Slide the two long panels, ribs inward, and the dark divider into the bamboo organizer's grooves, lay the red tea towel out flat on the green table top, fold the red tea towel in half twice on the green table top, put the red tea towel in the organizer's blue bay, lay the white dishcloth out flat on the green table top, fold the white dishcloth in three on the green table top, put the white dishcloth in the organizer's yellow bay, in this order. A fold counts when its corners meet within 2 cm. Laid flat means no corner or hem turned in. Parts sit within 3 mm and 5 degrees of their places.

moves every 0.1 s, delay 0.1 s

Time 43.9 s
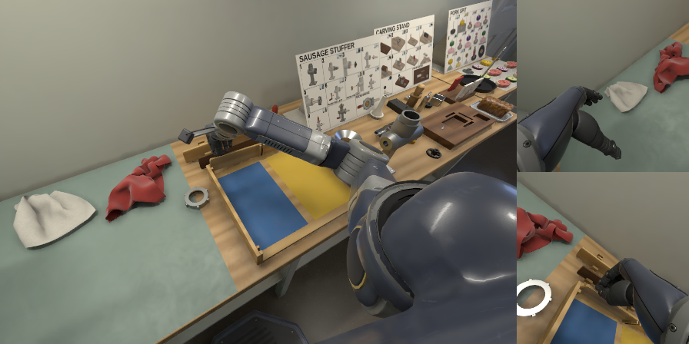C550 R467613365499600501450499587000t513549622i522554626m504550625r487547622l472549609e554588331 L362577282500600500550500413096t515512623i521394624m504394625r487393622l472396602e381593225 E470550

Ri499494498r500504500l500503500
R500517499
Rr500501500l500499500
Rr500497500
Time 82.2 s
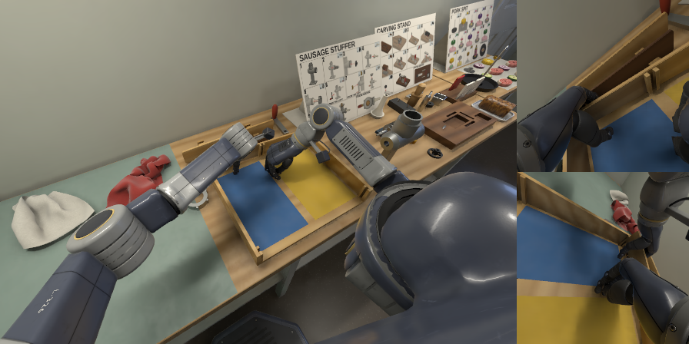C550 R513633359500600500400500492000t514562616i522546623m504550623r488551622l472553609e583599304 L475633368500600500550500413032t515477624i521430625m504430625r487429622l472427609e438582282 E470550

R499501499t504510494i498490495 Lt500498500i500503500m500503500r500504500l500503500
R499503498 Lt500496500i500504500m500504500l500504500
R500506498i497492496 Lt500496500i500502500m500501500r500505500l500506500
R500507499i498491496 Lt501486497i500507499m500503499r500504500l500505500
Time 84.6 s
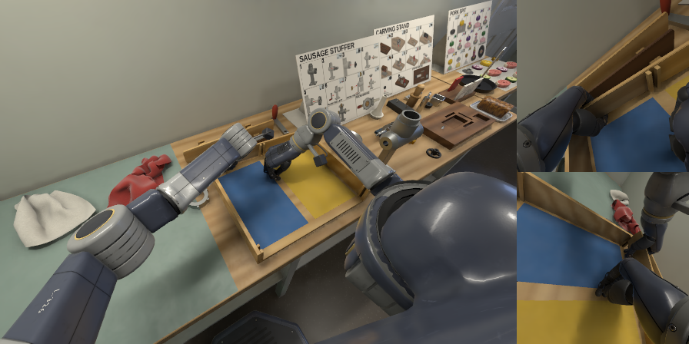C550 R512636360499600501400499492000t513562616i520540619m504546620r488549620l472553609e582601305 L475633369501600500550500413000t514452621i517445626m504449624r488453622l472442609e439582284 E470550

L501499502t505478488
L502498502
L503496501i493516492
L503495501i492517492r500502499l501501500
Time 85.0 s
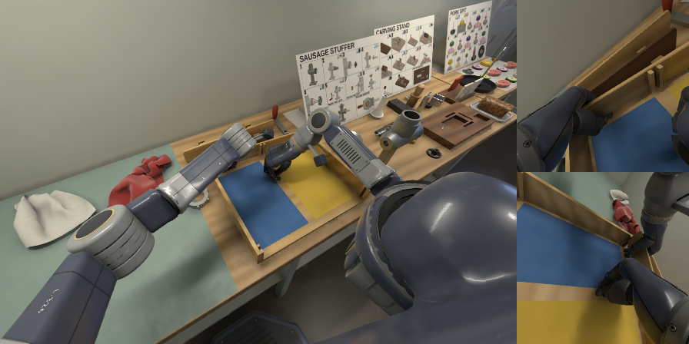C550 R512636360499600501400499492000t513562616i520540619m504546620r488548620l472553609e582601305 L475633368501600500550500414000t516450621i526449625m504451623r488454621l473442609e439582284 E470550

L503494502i493518491
Rm500500502 Li495518491l502502500
L502493502i497518492r501503498l503502499
Li499518492r501504498
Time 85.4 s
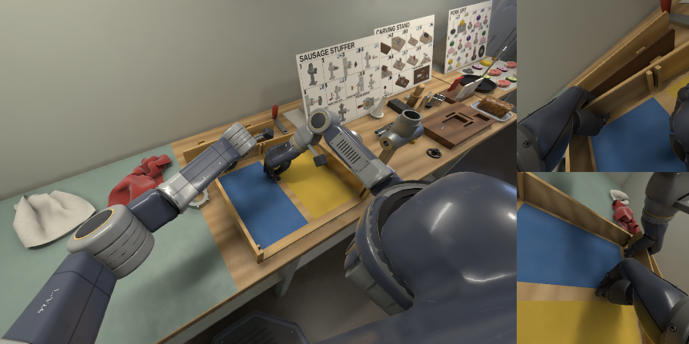C550 R512636360499600501400499492000t513562616i520539619m504545619r488548619l472553609e582601305 L475632368501600500550499413000t515450621i522447626m504451623r488453621l473442609e439582284 E470550

hold
Li497519491r501503499l502501499
Ll502500500
hold
L502493502m500505498l499499500
Li496520490r500504498
L502491502
L502490502
L502488502r501506497
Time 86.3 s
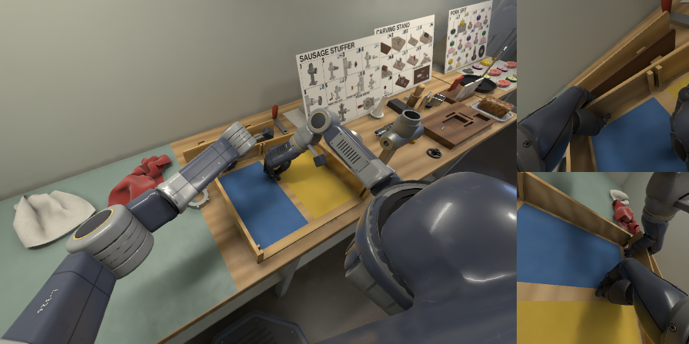C550 R512636360499600501400499492000t513562616i520539619m504545619r488548619l472553609e582601304 L475632368501600499550499413000t515451621i523448625m504452623r487453621l472440609e439582283 E470550

L502487502i497517492r501504498
L502487502
L502487502
hold
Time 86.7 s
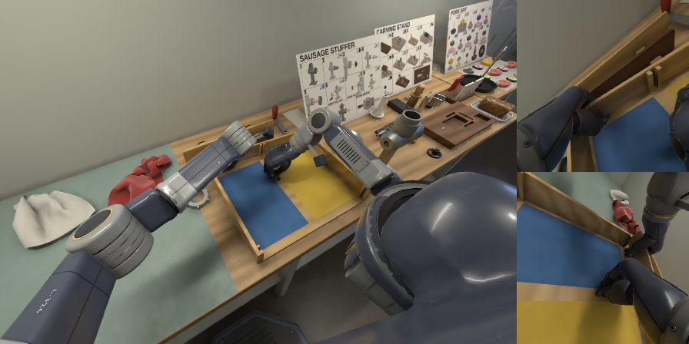C550 R512636359499600501400499492000t513562616i520539619m504545619r488548619l472553609e582601304 L475632367501600499550499413000t514451621i520446626m504452623r487452622l472439609e439582283 E470550

hold
L501487503
hold
L501485503i499519491e498491503
L501484502t505479488
L501483503
L502482503
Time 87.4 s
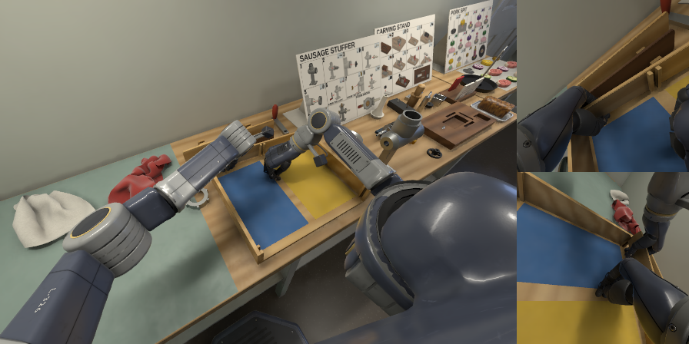C550 R512636359499600501400499492000t513562616i520539619m504545619r488548619l472553609e582601304 L475632367501600498550498413000t515451621i522446626m504452623r487451622l472439609e438581283 E470550

L502481503
L502480503
hold
hold
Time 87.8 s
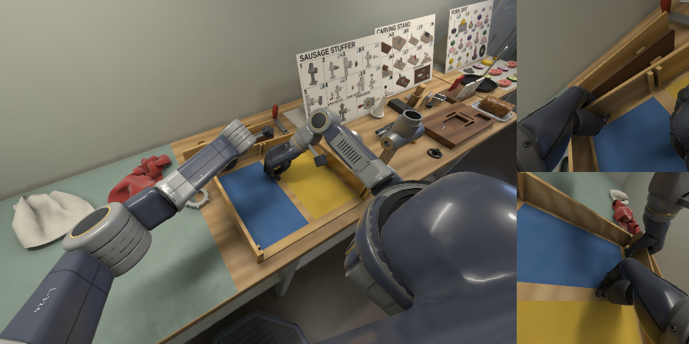C550 R512636359499600501400499492000t513562616i520539619m504545619r488548619l472553609e583601303 L475631367501600498550498413000t515451621i522445626m504452624r487451623l472439609e438581283 E470550

hold
R505521502
R505523502
R505525502
R505527502
R506529502
R501500500500500500500 L501500500500500500500
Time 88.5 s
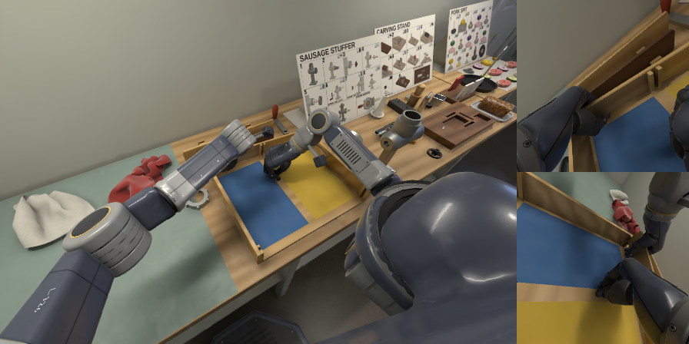C550 R512636359499600501400499492000t512562616i520538618m504545619r488547619l472553609e582601303 L475632367501600498550498413000t515451621i522445626m504452624r487450623l472438609e438581283 E470550

hold
Ri500495497 Lr501504498
hold
hold
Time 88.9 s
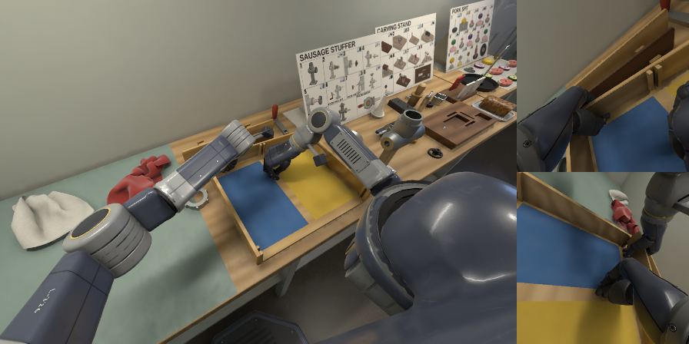C550 R511635359499600501400499492000t512562616i520542620m504545620r488551621l472553609e582601303 L475632366502600497550497413000t514450620i522447625m504452624r487453621l472440609e438581282 E470550

Ri500495498 Lt504480489
L500495499
L500494499
L500494498
L500493498
hold
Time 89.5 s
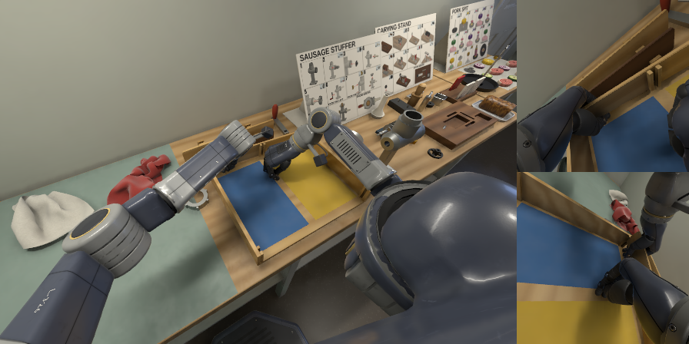C550 R511635359498600501400498492000t513562616i521542621m504545620r488551621l472553609e582601302 L475632366502600497550497413000t514450621i522447625m504452624r487453621l472440609e437581282 E470550

L500493499
R501504498
Lr501503499
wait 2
L500496499
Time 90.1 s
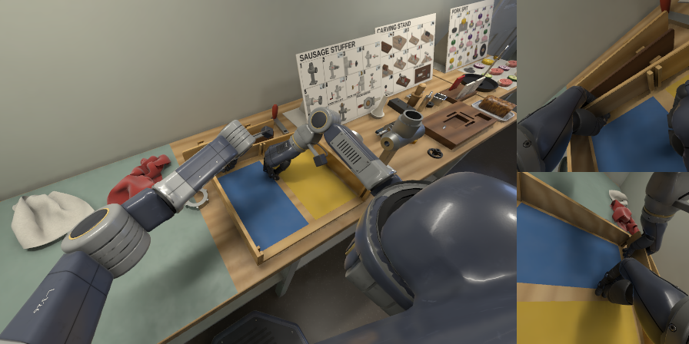C550 R511635359498600502400498492000t513562616i521541620m504545620r488550621l472553609e582601302 L475632366502600498550497413000t514450621i522447625m504452624r488452622l472440609e437581282 E470550

hold
L500498500
L501499500
L501499499
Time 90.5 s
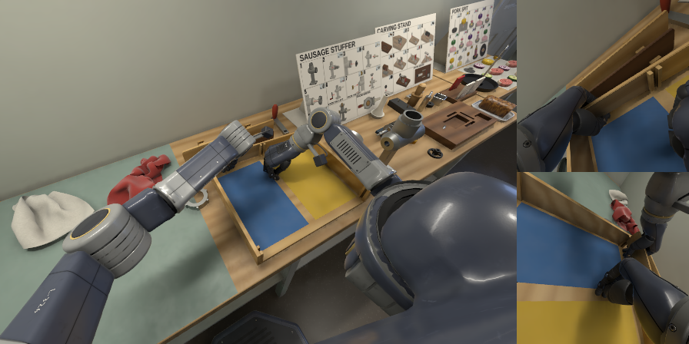C550 R511635359498600502400498492000t513562616i521541621m504545620r488550621l472553609e582601303 L475632367501600498550497413000t514450621i522447625m504452624r488453622l472440609e438581282 E470550

L500500499
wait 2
R501502497t504503498i499498499m500502502 Lt502489495i499509497m501502499r500501499
R501499498t504506497i499497499 L501500499t501500500i500501500m500501500r500500501
R501495498t504499500i500501500m500504502r500502500l500502500 L501500500t500501500i500499500m500498500r500498500l500498500
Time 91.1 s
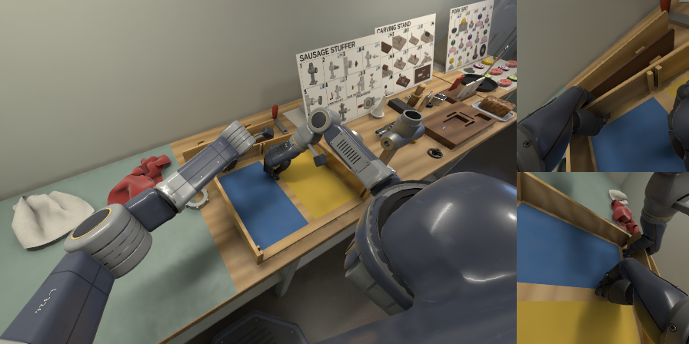C550 R512635359499600501400499492000t513562616i520542621m504545620r488551622l472553609e582601303 L475632367501600498550498413000t515451621i522446626m504452624r487452622l473440609e438581282 E470550

R501490498t503485506i500508503m500508504r500504500l500505500 Lm500499500r500499500l500499500
R502487499t502477507i501511502m499512504r500507500l500509500 L500500499t500501500i499500499m500498500r500498500l500498500
R502487499t501474509i500513504m499511505r500505500l500505500e504492504 Lm500496500r500497500l500499500
R501490499t502474509i501515504m499512505r500507500l500506500 Lt500512502i500491500m499486502r500485500l500491500
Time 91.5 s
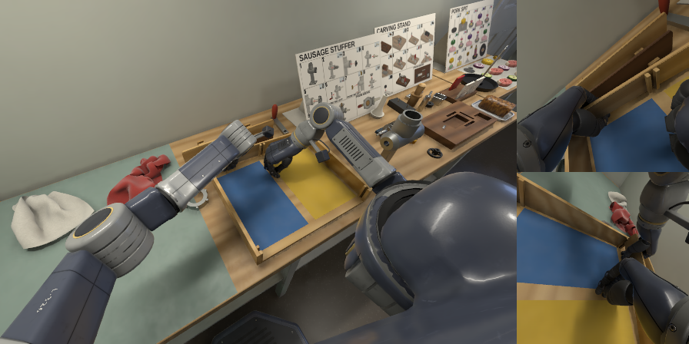C550 R512631359499600501400499492000t514561615i521543620m504545619r488557621l473560609e583599304 L475632368501600498550498413000t515452621i522444626m504451623r488450622l472438609e439581282 E470550

R501493499t501472510m499513506 Lt500522503i501484501m499483502r500482500l500488501
Lt500521503i500487500l500489500
Rt501471510i501517505 Li499493499m501490500r500491500l501496500
Lt500506500r500495500
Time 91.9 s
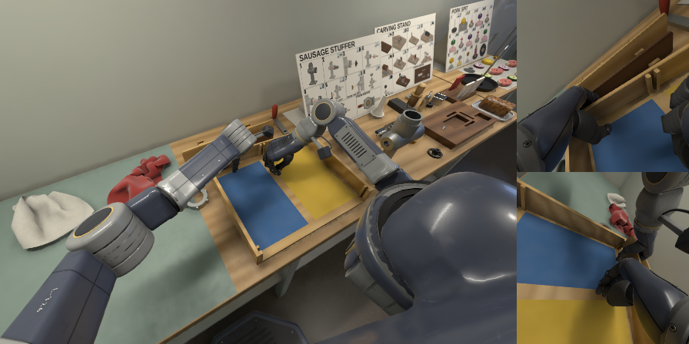C550 R512629359499600501400499492000t514561614i521544619m504545618r488562621l473564609e583598304 L475632368501600498550498413028t515474624i521430625m503432625r488431622l472426609e439581282 E470550

Lt500503500l500501500
hold
hold
Rt501472510
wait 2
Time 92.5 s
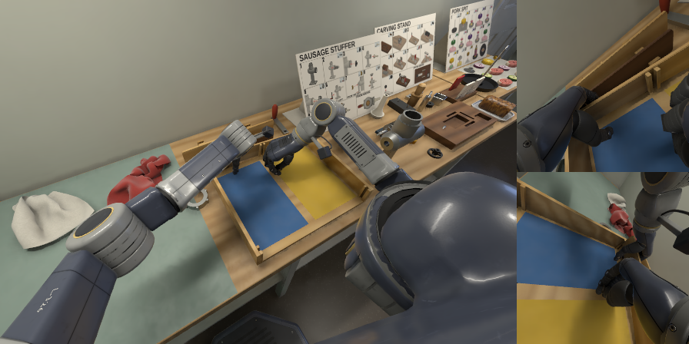C550 R513629359499600501400499492000t514560614i521544619m504545618r488562621l473564609e583598304 L475633367501600498550497413032t515476624i521430625m504430625r488429622l472427609e439581282 E470550

hold
R501495501500502500500 L500495498
R502489503500505500500t501473510m499512506r500499500 L500489498
R504482506500510500500m499513506 L500479499
R505476508500514500500i501516506m499512506l500499500 L500472499501500501500
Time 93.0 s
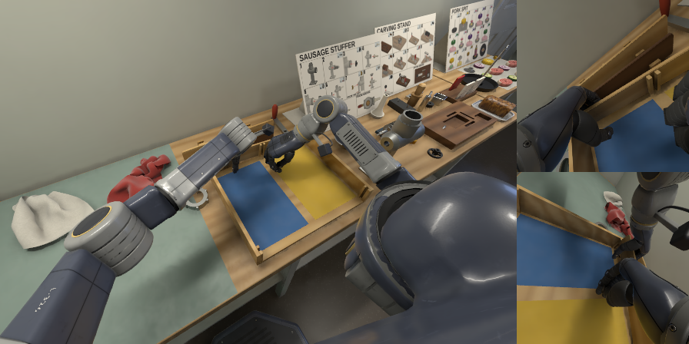C550 R514625361499600501400499501000t514560614i521544619m504545618r488561621l473564609e584597304 L475628367501600498550498413032t515476624i521430625m504430625r488429622l472427609e438579283 E470550

R505472509500515499500m499513506 L499469498
R505471509499516499500t501474510m499511506r500499500e507485506 L499468498e497484504
R505473509499516500500l500499500 L499470498501500500500
R504476510500516500500i501515506m499512506r500499500 L498473498501501501500i500499500r500501500l500501500
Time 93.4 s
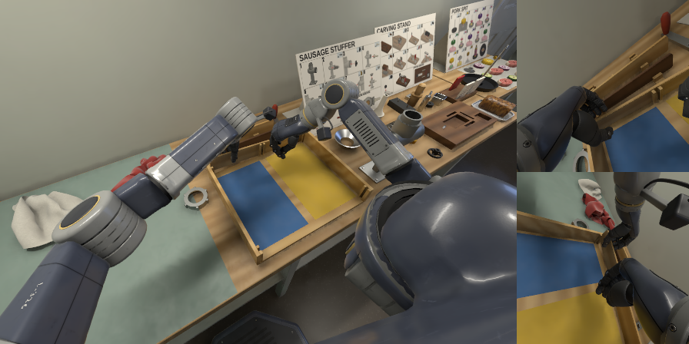C550 R517611366500600500404500528000t514560614i521544619m504545618r488560621l473562609e587591306 L475613367500600500550500413032t515476624i521430625m504430625r488429622l472427609e437573284 E470550

R501482509500513500500m499511506 L498480497501506501500t501495499i500501500m500501500
R498488507500509500500t501475510i501514506m499512506r500499500l500499500 L497486497500512500500t500498500i500502500m500503500r500502500l500503500
R497494508500507500500i501515506m499511506 L496492496500516500500t501496500i500501500m500501500
R496497508500506500500i501514506m499512507r500499500l500499500 L495495496500517500500t501489498i500505499m500502499r500503500l500503500
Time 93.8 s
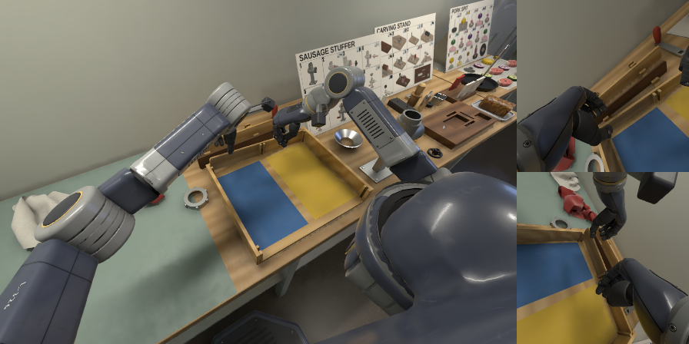C550 R516607370499600500409500541000t514560614i521544620m504545618r488559621l473561609e587588309 L473608366499600500532500405026t515473624i521431625m504431625r488431622l472430609e431572284 E470550

R495498506500506499500 L495497496500517499500t500501500i500499500m500500501
R495499506501506500500r500499500l500499500 L495498496500517499500t500494499i500504500m500503500r500503500l500503500
R495499506501506500500t501476510m499511506 L495498496500517500500t499503502i500500501m500502501e484502495
R496499505500506500500i500513505l500499500 L496497496500517500500t500500501i500503501m500504500r500503500l501503500
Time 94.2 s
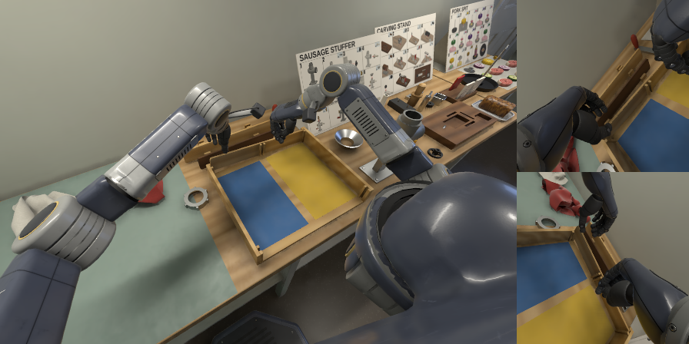C550 R514607374500600500413500549000t514560615i521544620m504545618r488558621l473560609e585588311 L471607365499600500506500400020t515469624i521434625m504434625r488434622l472433609e423574281 E470550

R495499505500506500500 L496497495500518500500i499500500m500501500
R495499506500506500500r500499500l500499500 L495498495500518500500t501492498i500505499m500503499r500503500l500502500
R495499506500506500500i501512505e498495505 L495497496500517499500t500498500i500502500m500501500
R495499506501506500500t501477510l500499500 L495498496500517499500t500493498i500505499m500502499r500502500l500502500
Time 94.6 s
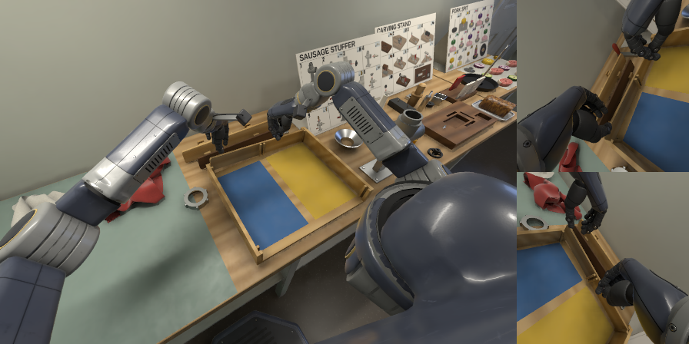C550 R512607377500600500418500557000t514560615i521544621m504545618r488557621l473559609e584586313 L470606364500600500479500402014t516466624i521437625m504436625r488438622l472435609e418576279 E470550

R495499506501506500500 L496498496500517500500t499501501i500502500m500502500
R496499506500506500500i500511504m499510506r500499500l500499500 L495498496500517500500t500498500m500501500r500503500l500503500
R496499506500506500500 L495498496500517500500t501490496i500505498m500503499
R495499506501506500500t501482509i500505503m500506506r500496500l500495500 L495498496500517500500t500499500i500503500m500504500r500503500l500503500
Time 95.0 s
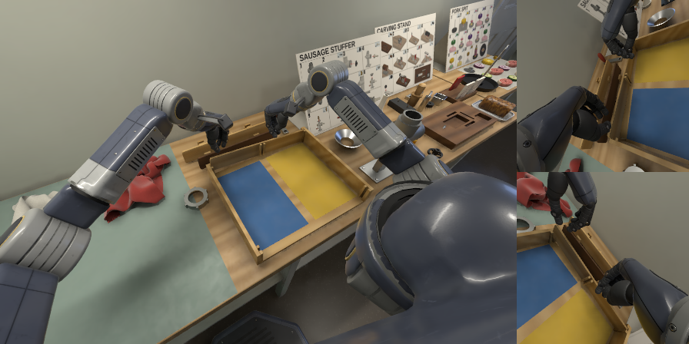C550 R511607380500600500423500564000t514561615i521545622m504545619r488557621l473558609e583585315 L468605363500600500457500410008t516462623i521440624m504438625r488440622l472438609e416577278 E470550

R495499506500506500500t502482508i500507503m500509506r500494500l500494500 L495498495500517500500i500502501e496497499
R496499506500506500500t502491505i500502501m500507504r500495500 L495497495500517500500t499504503m500503501r500502500l500503500
R495499505500506500500t503500500i499496498m500503502 L495497496500517500500t500501500i500499500m500499500
R495500505500506500500t503502499i499495498 L495498496500517500500t501491497i500505498m500502499r500505500l500505500
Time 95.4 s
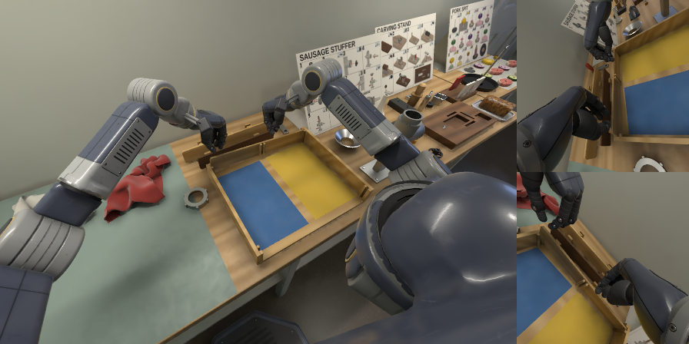C550 R509607383499600500429500571000t514561616i521544622m504545620r488551622l473553609e581585317 L466605362499600500435500424006t515463624i521442625m504442625r488443622l472441609e415576277 E470550

R495499506501506500500t504506497i499494497m500501502 L496498495500517500500t500498500i500503500m500503500
R496498505501506500500t504508496i499493497 L496498496500516500500r500506499l501505500
R497498503500504499500t504508495m500500501 L497498497500512500500t499501502i500502501m500503501
R498499502500502500500t504508495 L498498497500507500500t500498501i500504500m500504500r500502500
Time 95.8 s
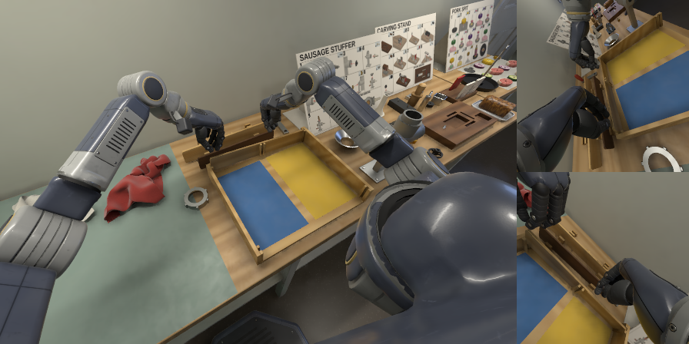C550 R507607386500600500435500576000t515563615i523543622m504546621r488551622l473552609e579584319 L464604361500600500419500442000t515460624i521445625m504445625r488449621l473447609e416574279 E470550

Rm501498500 Lt500496500i500505500m500505500
Ri497495497 Lt501493498i500504499m500502499
Lt502481493i499510496m500505498
Rm500498499 Lt504471486i499516493m501507496
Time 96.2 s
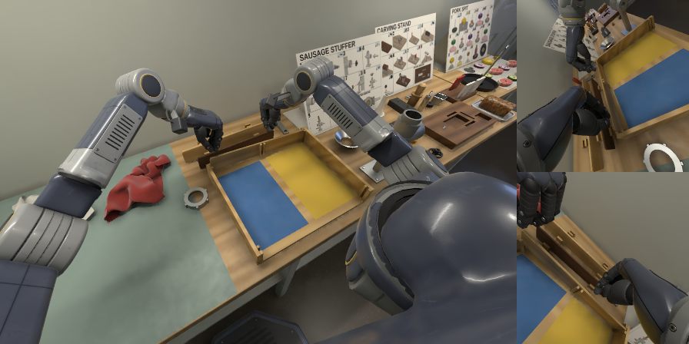C550 R507607386499600500436500577000t516563615i523543622m505547622r488551622l473552609e579584319 L464604361500600500418500443000t515457624i521448626m504449625r488449622l473447609e416574279 E470550

Ri497494497 Lt504470484i498518492m501508496
R498499498500501499500t502500500i497498499m500501500r500502500l500502500 Li496517492
R497499497t501486506i499505501m500506502r500504500l500504500 Lt503480488i494511494
R495498496500502500500t501470509i500517503m499514503r500510500l499513500
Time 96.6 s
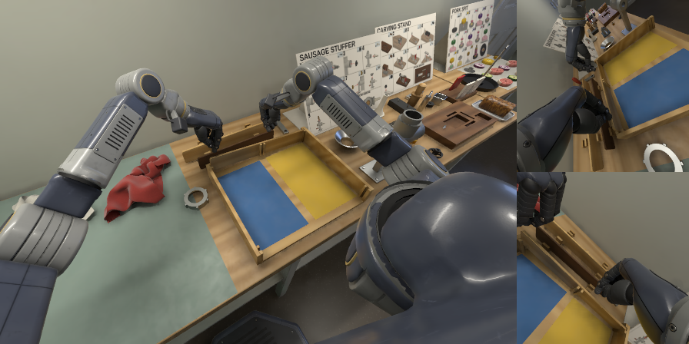C550 R506607386500600500437500577000t514562615i521545622m504546621r488553621l473554609e579584319 L464604361499600500418499442000t515447620i524453624m504450624r488449622l473447609e416574279 E470550

R493498495500503501500t501475509i500511503m500510504r500505500l500505500
R491499494500504500500t501472509i501518504m500514504r500508500l500509500 Lt503483490i495508496
R491499494500504500500t501472510i500515505m500511505r500502500l500501500e497497504 Li495508496
R491499494501504500500t501469510i501521505m499516505r500509500l500508500
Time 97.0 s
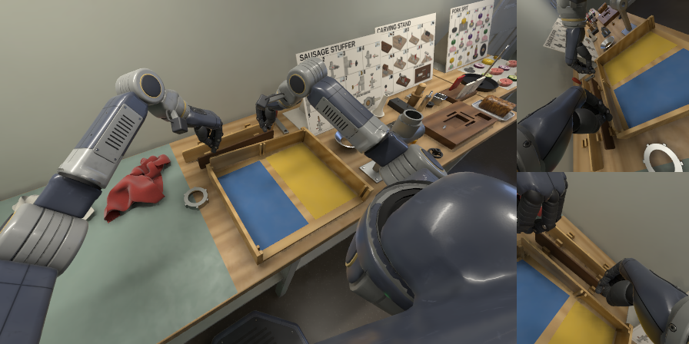C550 R503606384499600500441500581000t514561614i521545620m504547619r488561621l472564610e578583320 L464604361499600500418499442000t516444619i524454623m504450624r488449622l473447609e416574279 E470550

R493499495501504500500t501472510i501516505m499512505r500501500l500499500 Li495510495
R494499495500502500500t500465511i500522505m499522506r500508500l500507500
R496499497t499458511i501531506m500525506r500513500l500512500
R498499498500501500500i501531506m500527506r500514500l500513500 Li495509496
